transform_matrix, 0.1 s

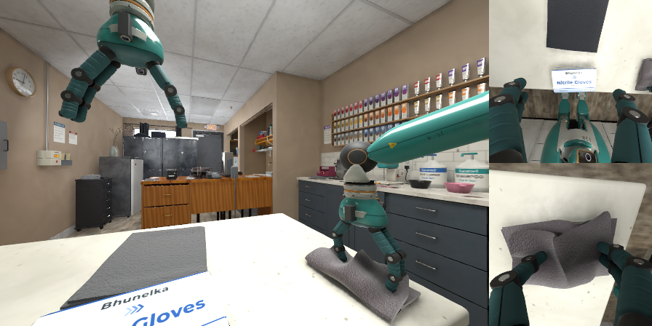R 441 -391 885, -4 -1 -100, -99 -11 4, 78, tips 0 -45 146, 12 48 148, -12 53 148. L 504 53 1184, 0 0 -100, 0 -100 0, 126, tips 0 75 145, 12 -74 147, -12 -74 147. Head -20 0. Camera 193 -30 1105, 94 -33 0, -33 -94 0
right matrix: 0.111 -0.993 -0.036 0.441 -0.994 -0.111 -0.006 -0.391 0.002 0.037 -0.999 0.885; gripper: 0.078; thumb: 0.000 -0.045 0.146; index: 0.012 0.048 0.148; middle: -0.012 0.053 0.148
left matrix: 1.000 -0.001 0.003 0.504 -0.001 -1.000 0.003 0.053 0.003 -0.003 -1.000 1.184; gripper: 0.126; thumb: 0.000 0.075 0.145; index: 0.012 -0.074 0.147; middle: -0.012 -0.074 0.147
head: -0.341 -0.004

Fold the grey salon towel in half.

right matrix: 0.111 -0.993 -0.038 0.439 -0.994 -0.111 -0.006 -0.392 0.002 0.039 -0.999 0.884; gripper: 0.038; thumb: 0.000 -0.022 0.142; index: 0.012 0.031 0.147; middle: -0.012 0.036 0.149
